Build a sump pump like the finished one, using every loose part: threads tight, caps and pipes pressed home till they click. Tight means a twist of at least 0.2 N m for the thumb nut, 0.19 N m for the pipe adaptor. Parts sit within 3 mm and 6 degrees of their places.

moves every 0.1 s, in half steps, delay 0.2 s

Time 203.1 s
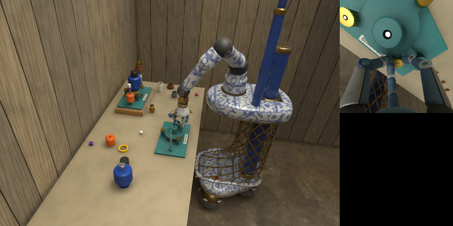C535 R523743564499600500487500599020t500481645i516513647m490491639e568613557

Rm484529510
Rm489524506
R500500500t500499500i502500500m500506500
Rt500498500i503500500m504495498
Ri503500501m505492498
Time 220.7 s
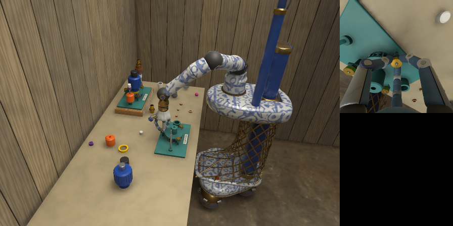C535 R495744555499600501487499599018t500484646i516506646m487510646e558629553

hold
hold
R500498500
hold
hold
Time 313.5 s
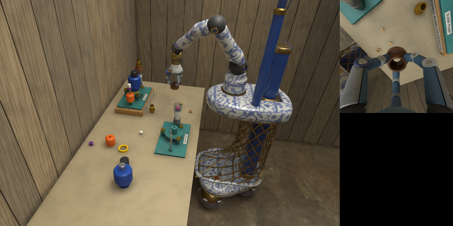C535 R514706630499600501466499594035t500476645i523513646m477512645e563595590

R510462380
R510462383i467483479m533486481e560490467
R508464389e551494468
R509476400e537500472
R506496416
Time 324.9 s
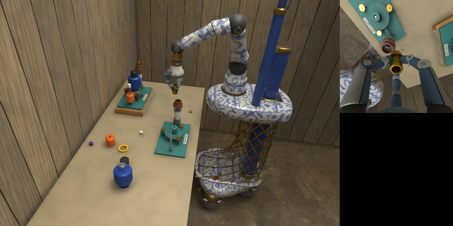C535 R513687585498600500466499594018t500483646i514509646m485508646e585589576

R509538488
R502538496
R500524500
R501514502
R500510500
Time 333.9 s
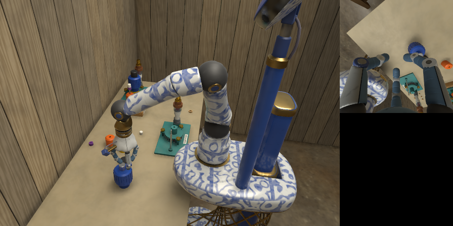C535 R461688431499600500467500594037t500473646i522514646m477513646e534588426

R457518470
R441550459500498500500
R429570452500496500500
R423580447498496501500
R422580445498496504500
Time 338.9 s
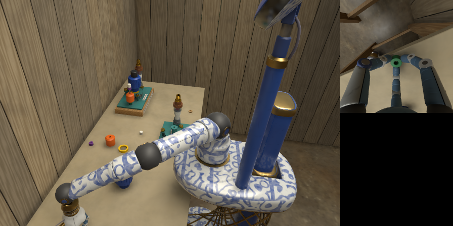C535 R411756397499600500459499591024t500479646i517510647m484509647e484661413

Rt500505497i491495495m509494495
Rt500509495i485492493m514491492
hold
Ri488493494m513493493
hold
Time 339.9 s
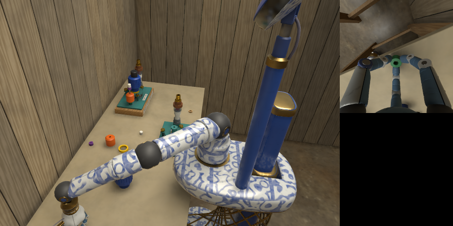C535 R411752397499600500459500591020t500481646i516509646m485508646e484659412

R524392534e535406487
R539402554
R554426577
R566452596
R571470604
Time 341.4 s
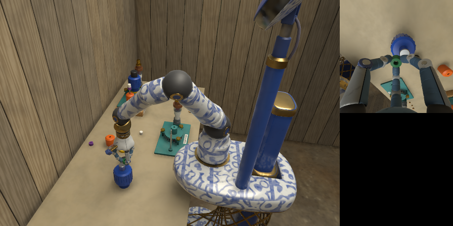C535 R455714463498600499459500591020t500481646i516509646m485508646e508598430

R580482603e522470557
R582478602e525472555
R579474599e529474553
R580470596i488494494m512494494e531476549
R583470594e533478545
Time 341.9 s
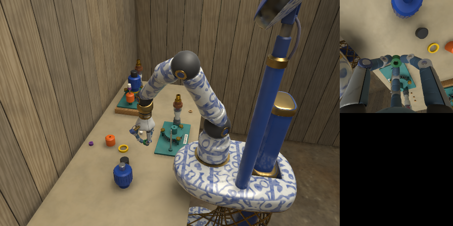C535 R477708490498600499459500591020t500481646i516509646m485508646e515588446

R584472591e532482543
R584476587e527488542
R578488578e509496537
R565506565
R540534544
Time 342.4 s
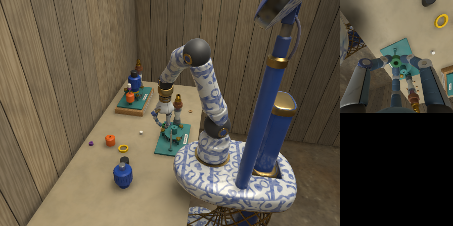C535 R499701514498600499459500591020t500481646i516509646m485508646e524583460

R518552524
R506546510
R504528502
R502514499
R499508498
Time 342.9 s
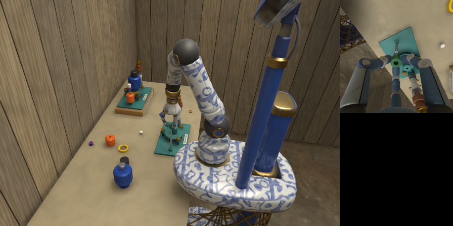C535 R507711522500600500459500591020t500481646i516509646m485508646e516586469

R497504499
hold
hold
R502508503
R502514506
R500516504t500510495m512495494
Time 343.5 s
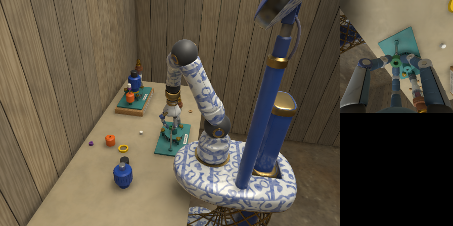C535 R507712522499600500459500591020t500481646i516509646m485508646e515587471

R501516502
R502510499
hold
R500500500
hold
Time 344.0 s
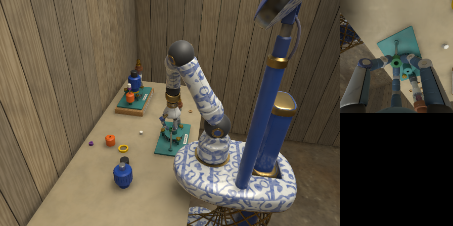C535 R507716523499600500459500591020t500481645i516509646m485508646e512589474

R500504500
R500526500
R498550501
R499564503
R502568499e471536554
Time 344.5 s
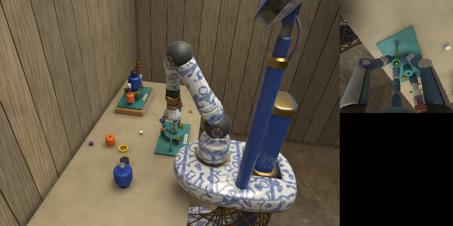C535 R507721523500600500459500591020t500482645i516509646m485508646e510590475

R502564499e477536553
R500556500e487530551
R500538500e494520539
R500522500e497512525
R500510500e501506513
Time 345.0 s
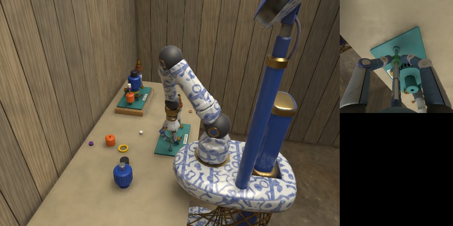C535 R507738523500600500459500591020t500481645i516509646m485508646e503600489

R500502500
hold
hold
Rt500507497i490494495m509496496
Rt500502499i497498499m503499499
R500498500t500499500i501500500m499500500
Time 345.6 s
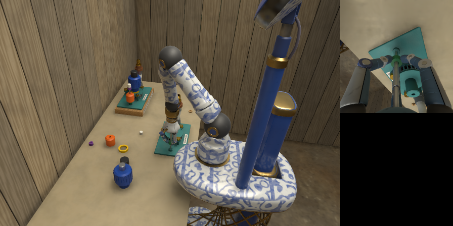C535 R507740523499600500459500591020t500481645i516509646m485508646e502602493

Rt500499500i501501500m499500500
Rt500498500i501501500m499501500
Rt500498500i502501500m498501500
Rt500495500i504503500m495504500
Rt500495501i505503500m494504500
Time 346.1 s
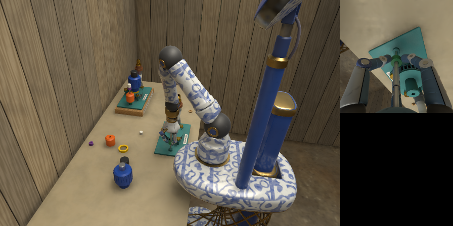C535 R507740523499600500459499591025t500479645i518510646m483509646e502602492

hold
hold
hold
R500498500t500499500
R500492500
R500474500
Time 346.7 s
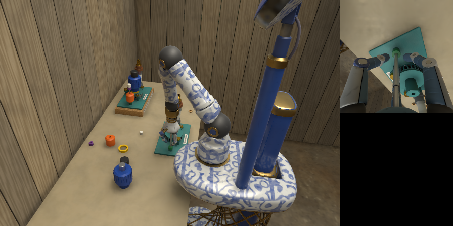C535 R507740523499600500459499591037t500474646i523513646m477513646e502602492

R501450502
R500420500
R499396498
R496390500
R484400505
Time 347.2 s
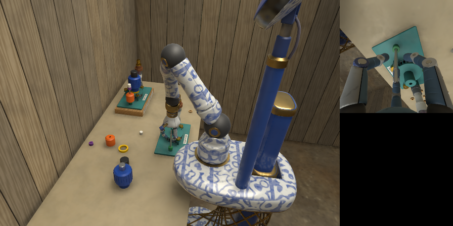C535 R507728523499600500459499591038t500473646i523513646m477513646e506595483

R459436510499500498500e511490458
R429474512e467516478
R399504517e437536495
R384522519e424548503
R380526520e423554506
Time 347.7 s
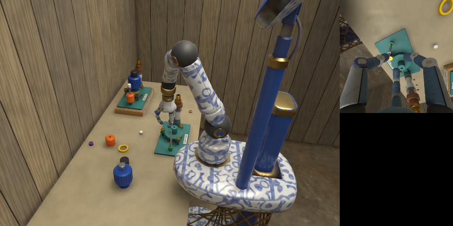C535 R498708525499600500459499591038t500473646i523513646m477513646e513588468

R379524518499498503500e432556508
R380524520e438560511
R380524520
R380524517501498502500
R381524514
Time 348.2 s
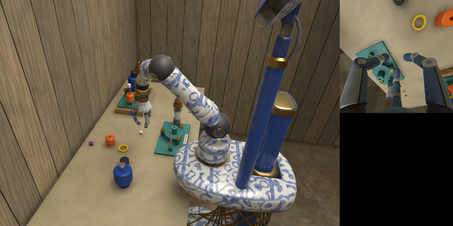C535 R466714530500600499458501591038t500473646i523513646m477513646e492604470

R382522516500498504500
R381522519
R388528521
R400538518
R431556511e479584530
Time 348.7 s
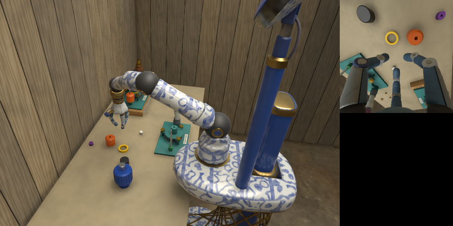C535 R433720534500600499457501590038t500473646i523513646m477513646e479624476

R463570505
R485560502
R497540502
R501522502
R500512500
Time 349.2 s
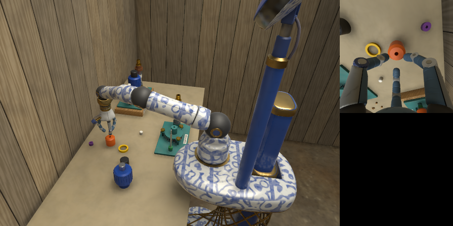C535 R417734536500600499457501590038t500473646i523513646m477513646e473645484

hold
hold
hold
R500504500t500494500i505503500m494503500
R499510498t500488500i510506500m490506500
R501512497500498500500t500484500i514508500m486508500
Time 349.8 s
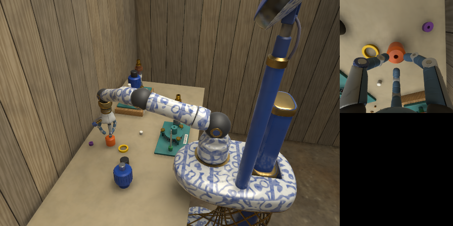C535 R417738537499600500457500590038t500473646i523513646m477513646e473646485

R502512499t500486500i513508500m487508500
R500514500i509505500m491505500
R500518500
R500526500
R500534500
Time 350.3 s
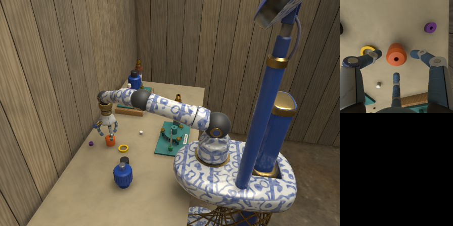C535 R417741536499600500456500590074t500454646i539522647m461523647e473648485

R500528500
R500516500
R500508500
hold
hold
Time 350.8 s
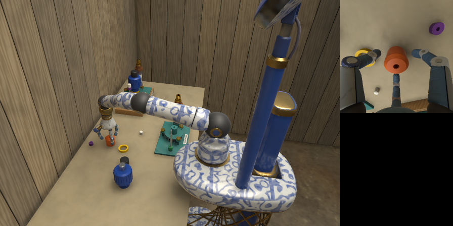C535 R417748536499600499456500590077t500453646i540523647m460523647e473653486

hold
Rt500505500i496497500m504497500
hold
Rt500505500i496498500m504498500
Rt500505500i496498500m504498500
Rt500505500i496498500m504498500
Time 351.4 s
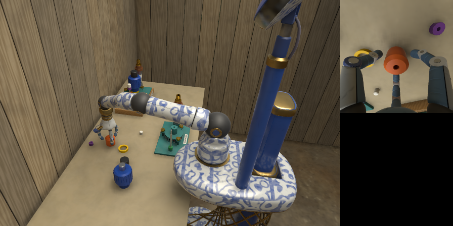C535 R417748536499600500456500590071t500457646i538522647m462522647e473653486

Rt500505500i496498500m504498500
Rt500505500i496498500m504498500
Rt500505500i496498500m504498500
Rt500505500i496497500m504497500
Rt500505500i496497500m504497500
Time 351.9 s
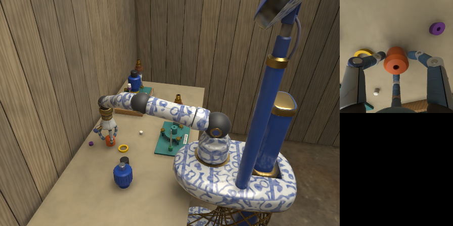C535 R417748536499600500456500590057t500465646i532519647m468519647e473653486

Rt500499500i496498500m500499500
Rt500501499i498499499m502499499
Rt500508498i491495497m510494497
Rt500515496i484491494m518490494
Rt500518494i480488491m522487491
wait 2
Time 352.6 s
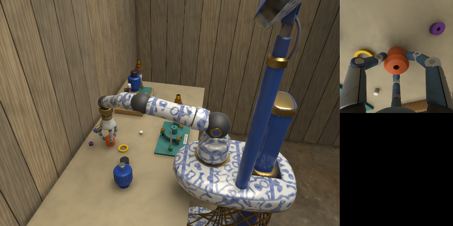C535 R417748536499600500456500590049t500469646i528516646m471517647e473653486

Ri480489492
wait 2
R501472502
R504442500
R520418494
R540406491e511414462
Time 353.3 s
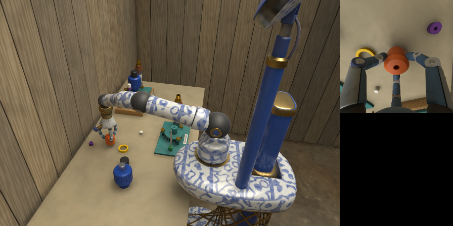C535 R417744537499600500456500590048t500469646i528516646m471517646e473651486

R571416488
R596434484
R609444481501500497500
R610448480
R613446480
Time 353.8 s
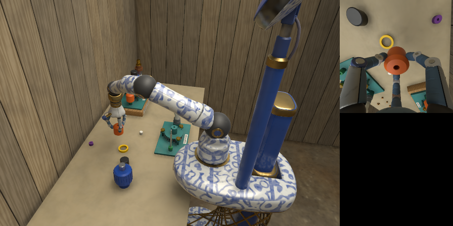C535 R435723533498600500456499590048t500469646i528516646m471517646e478626476

R614446482e557422473
R617446483e562426475
R618448480e569430478
R619448482
R617448483
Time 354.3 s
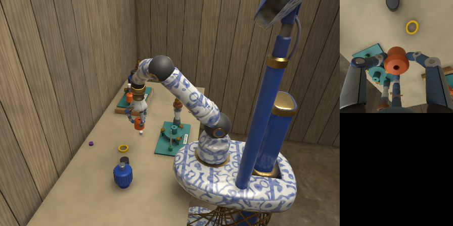C535 R466709528498600501456498590048t500469646i528516646m471517646e494602468

R617448483
R614454485
R600470486
R581490489e565478499
R551522494
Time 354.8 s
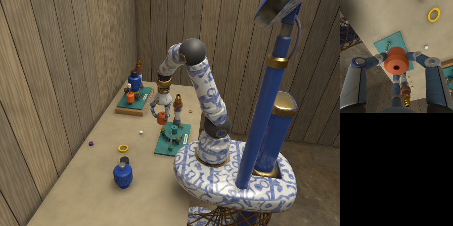C535 R497696523497600500456498590048t500469646i528516646m471517646e521584464

R524544497
R507540500
R503526501
R501516502
R500510500
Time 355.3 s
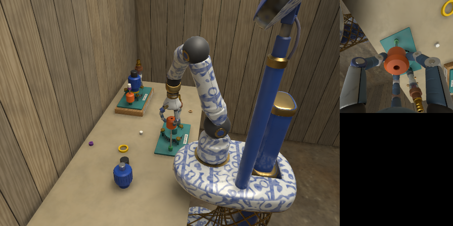C535 R507703522499600500456500590048t500469646i528516646m471517646e524583466

hold
R500500500
hold
hold
R501508502
R501516502497500499500
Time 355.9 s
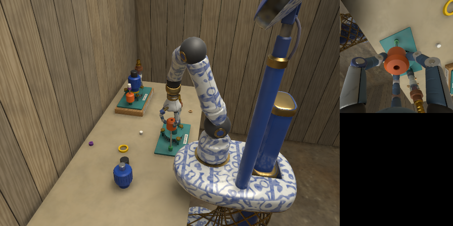C535 R507705522499600500456499590048t500469646i528516646m471517646e522584467

R499518503
R499516503500500500500
hold
hold
R500500500
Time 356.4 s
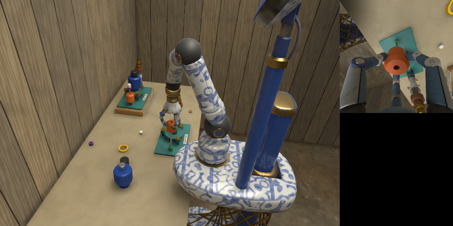C535 R507709523500600499456501590048t500469646i528516646m471517646e518586469

hold
R500504500
R500522500
R498544501
R500560500
R503568501
